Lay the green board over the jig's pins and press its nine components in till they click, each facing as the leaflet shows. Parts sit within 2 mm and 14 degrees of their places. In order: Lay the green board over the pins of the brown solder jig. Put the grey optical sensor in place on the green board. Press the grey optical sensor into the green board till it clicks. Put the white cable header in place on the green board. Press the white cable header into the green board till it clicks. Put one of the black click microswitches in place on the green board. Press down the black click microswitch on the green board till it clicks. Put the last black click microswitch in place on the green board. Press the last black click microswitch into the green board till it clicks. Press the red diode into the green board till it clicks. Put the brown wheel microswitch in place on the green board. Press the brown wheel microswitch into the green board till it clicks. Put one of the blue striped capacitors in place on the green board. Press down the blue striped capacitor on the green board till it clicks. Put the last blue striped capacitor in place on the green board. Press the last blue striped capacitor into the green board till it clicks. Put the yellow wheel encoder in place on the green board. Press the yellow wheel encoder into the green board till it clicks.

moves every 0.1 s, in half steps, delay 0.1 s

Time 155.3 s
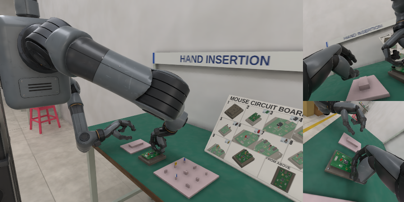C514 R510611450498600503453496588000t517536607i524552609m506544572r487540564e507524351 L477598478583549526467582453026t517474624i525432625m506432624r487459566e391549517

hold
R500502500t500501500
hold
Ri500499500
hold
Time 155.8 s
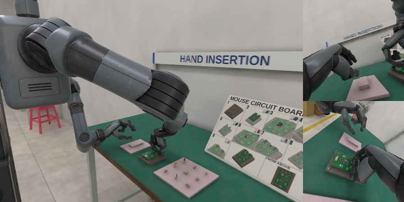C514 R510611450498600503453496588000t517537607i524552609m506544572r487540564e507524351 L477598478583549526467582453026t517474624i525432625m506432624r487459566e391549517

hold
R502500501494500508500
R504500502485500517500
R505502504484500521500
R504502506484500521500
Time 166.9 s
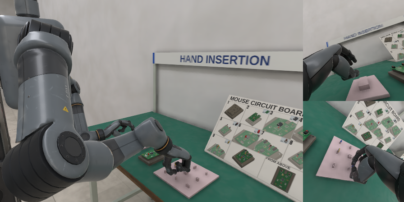C514 R525609406504600502594495535000t517537608i525555609m506544570r487541562e462542317 L477598478583549527467582453026t517474624i525432625m506432624r487459566e391549516

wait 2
R497496505502502501500
R491494514t501501499
R484494526500502500500e505512513
R475492539500504500500m500500501e505524522
R463494560501506498500t500501500e499542539
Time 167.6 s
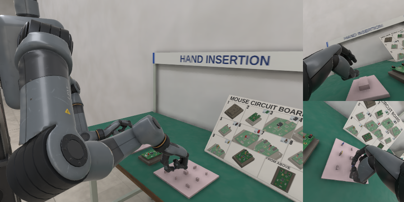C514 R522608412504600502594495532000t517536607i525555609m506544570r487541562e462545320 L477598478583549527467582453026t517474624i525432625m506432624r487459566e391549516

R455496578501506498500r500500501
R448498588501506498500
R445502589501506498500
R453506577501506498500i500499500e495544568
R462510562501506498500e496532556
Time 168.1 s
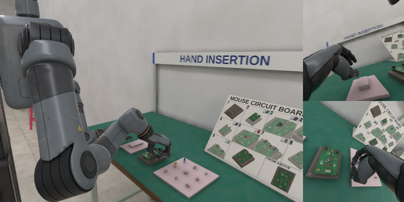C514 R509608434506600503596493527000t517536608i525555609m506544571r487541563e460559338 L477598478583549527467582453026t517474624i525432625m506432624r487459566e391549516

R474512541
R481512527
R487508514502500501500
R493506506
hold
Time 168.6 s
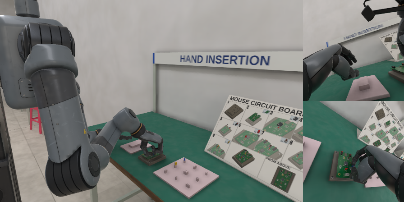C514 R504610441507600503597493525000t517536608i525555609m506544571r487541563e459563344 L477598478583549527467582453026t517474624i525432625m506432624r487459566e391549516

hold
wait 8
R499498502
R499500502
R497502501
R498502499
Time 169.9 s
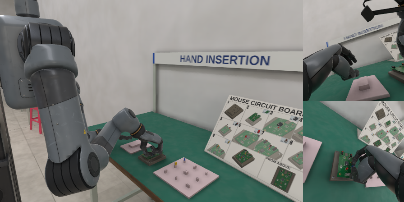C514 R504610441507600503597493525000t517536608i525555609m506544571r487541563e459563344 L477598478583549527467582453026t517474624i525432625m506432624r487459566e391549516

hold
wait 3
R500498500
hold
hold
R500502500
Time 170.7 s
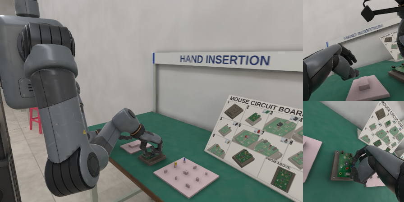C514 R504610441507600503597493525000t517536608i525555609m506544571r487541563e459563344 L477598478583549527467582453026t517474624i525432625m506432624r487459566e391549516

hold
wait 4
R500502500
R501504498
R501504498
hold
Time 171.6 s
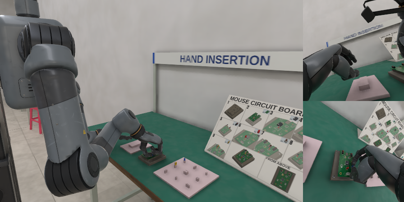C514 R504611441507600503597493525000t517536608i525554609m506544571r487541563e459563344 L477598478583549527467582453026t517474624i525432625m506432624r487459566e391549516

Ri500498499m500500501
hold
hold
hold
hold
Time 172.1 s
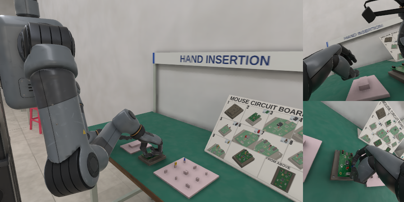C514 R504611441507600503597493525000t517536608i525554609m506544572r487541563e459563344 L477598478583549527467582453026t517474624i525432625m506432624r487459566e391549516

Ri500499500
Rt500501500i500499500
Rt500499500i500501500
Rt500498500i500502500
Rt500497500i500503500
Rt500497500i500503500
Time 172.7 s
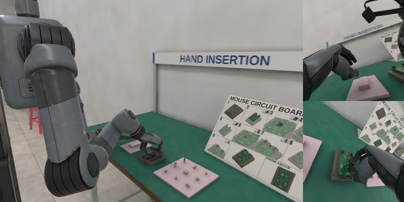C514 R504611441507600503597493525000t517535608i525555609m506544572r487541563e459563344 L477598478583549527467582453026t517474624i525432625m506432624r487459566e391549516

hold
Ri500502500
hold
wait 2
R499494502497496501500t501500500
R499488502497490503500
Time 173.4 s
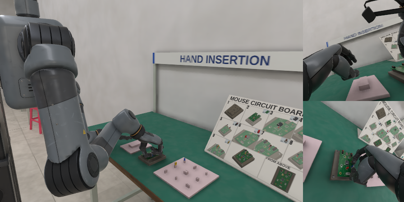C514 R504611441506600503596493525002t517532608i525559609m506544572r487541563e459563344 L477598478583549527467582453026t517474624i525432625m506432624r487459566e391549516

R501484503498488504500t500501500m500500501r500500501
R501484503498488504500t500501500m500500502r500499502
R500490500499492502500m500500502r500499503
R500494500m500500502
hold
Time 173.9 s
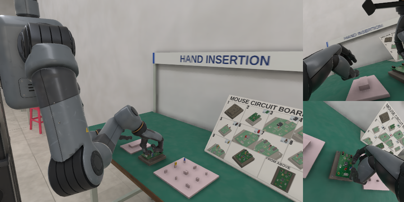C514 R504608441504600502594496534002t517533608i525559609m506544574r487540566e461562343 L477598478583549527467582453026t517474624i525432625m506432624r487459566e391549516

Rt500503500i500497500
Rt500505500i499494500
hold
Rt500504499i499494499
R500502500t500504500
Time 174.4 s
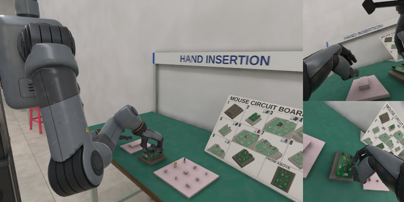C514 R504608441504600502594496534000t517538608i525554609m506544575r487540566e461562343 L477598478583549527467582453026t517474624i525432625m506432624r487459566e391549516

R500504500t500504500
R500506500t500499500
R500508500t501502498i500496498m500500499r500500499
R500508500m500500497r500500497
hold
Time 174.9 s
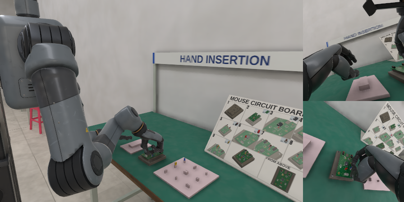C514 R504609441504600502594496534000t517540607i524550609m506544574r487540566e461562343 L477598478583549527467582453026t517474624i525432625m506432624r487459566e391549516

Rm500500497r500500497
Rm500500497r500500497
Rm500500497r500501498
hold
R503496499500496500500t501500500i500501499m500500501r500500501
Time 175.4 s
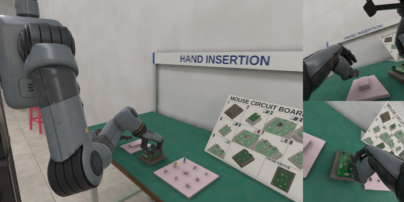C514 R504609441504600502594496534000t517540607i524550609m506544569r487541561e461562343 L477598478583549527467582453026t517474624i525432625m506432624r487459566e391549516

R508490497498490499500t501495500i501507500m500500504r500499503
R520488496500476500500t500492501i501510500m500500506r500499505
R534490494500462500500i501509501r500500504e549462465
R543494493499448502500e567446460
R546496495499438502500e575434462
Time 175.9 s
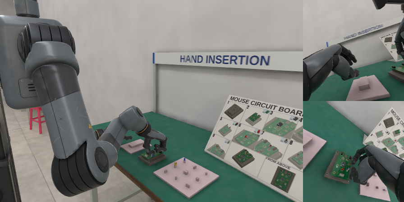C514 R509607440504600502584496554003t517532608i525560609m506544575r487540566e471554336 L477598478583549527467582453026t517474624i525432625m506432624r487459566e391549516

R549496494499432502500
R548494491499432502500
R548496491501432503500
R548498491501434503500
R549498490502440501500
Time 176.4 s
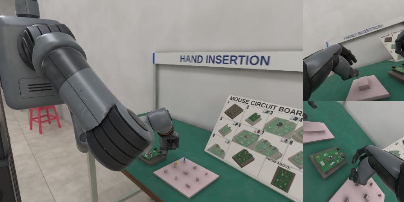C514 R522607438501600502536498593004t517532608i525561609m506544575r487540567e493531332 L477598478583549527467582453026t517474624i525432625m506432624r487459566e391549516

R546500486502446501500
R543502487500448500500e544448534
R542500491500448500500e529482538
R535502496501450503500
R531504499501456503500
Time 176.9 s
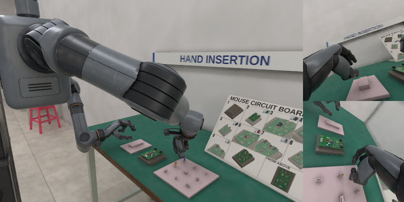C514 R534607435500600503487497599004t517532608i525561609m506544575r487540567e504520341 L477598478583549527467582453026t517474624i525432625m506432624r487459566e391549516

R522512501501466503500
R511520501502480501500
R506522501500492500500
R502520501
R499514502
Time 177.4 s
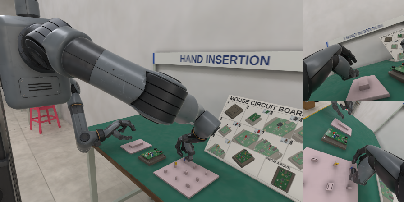C514 R538612436498600504466496594004t517532608i525561609m506544575r487540567e505525348 L477598478583549527467582453026t517474624i525432625m506432624r487459566e391549516

R500508500
hold
hold
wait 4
R502498501
R504498502
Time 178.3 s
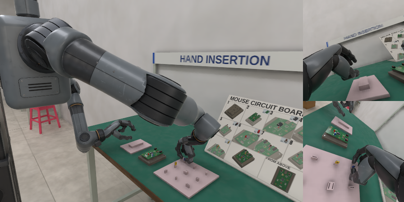C514 R538613436498600503466496594004t517532608i525561609m506544575r487540567e505526348 L477598478583549527467582453026t517474624i525432625m506432624r487459566e391549516

hold
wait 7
R500502500
hold
hold
hold
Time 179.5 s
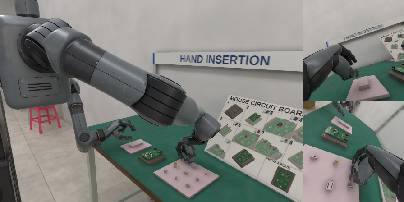C514 R538613436498600503466496594004t517532608i525561609m506544575r487540567e505526349 L477598478583549527467582453026t517474624i525432625m506432624r487459566e391549516

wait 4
Rt500507500i499495500
hold
Ri499495500
Rt500499500i499495500
Ri500494499
Rt501501498i500499498m500500499
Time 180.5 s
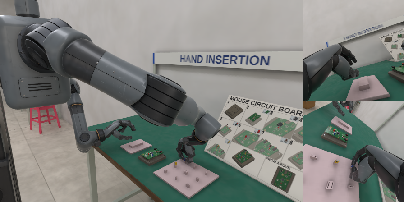C514 R538613436498600504466496594000t516535608i525554609m506544575r487540567e505526348 L477598478583549527467582453026t517474624i525432625m506432624r487459566e391549516

R500496500t501503498m500500498r500500498
R498488499t501505498i500499499m500500497r500500497
R498482499t501503499m500500497r500500497
R497478501
R499482502m500500498r500500498
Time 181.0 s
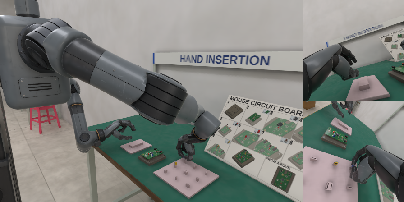C514 R538610436498600503466496594000t517537607i525554609m506544571r487540563e505524347 L477598478583549527467582453026t517474624i525432625m506432624r487459566e391549516

R500490500t500502500
hold
R500500500
hold
hold
hold
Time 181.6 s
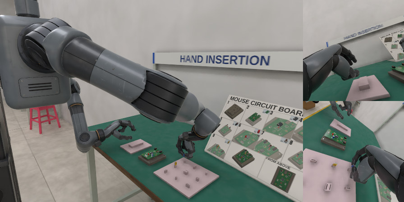C514 R538609436498600503466496594000t517537608i525554609m506544570r487540562e505524347 L477598478583549527467582453026t517474624i525432625m506432624r487459566e391549516

hold
R497498501500496500500
R492494503500492500500
R484492506500484500500r500500501
R474494508500474500500m500500501
R465496514498464499500t501501499
R456496519497456501500i500499499e511502534
